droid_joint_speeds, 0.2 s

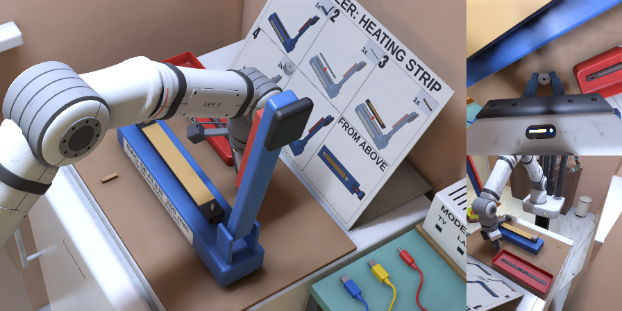R joints -1 42 82 0 56 31, 686 7 22, 0 0 -100, 51 86 0, 25. Torso joints 430. Base. Camera 73 -575 1077, 46 46 -76, 75 -66 6

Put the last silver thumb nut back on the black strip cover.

[-0.01, -0.01, -0.01, 0.00, 0.03, 0.01, 1.00, 0.000, 0.000, 0.000, 0.00]
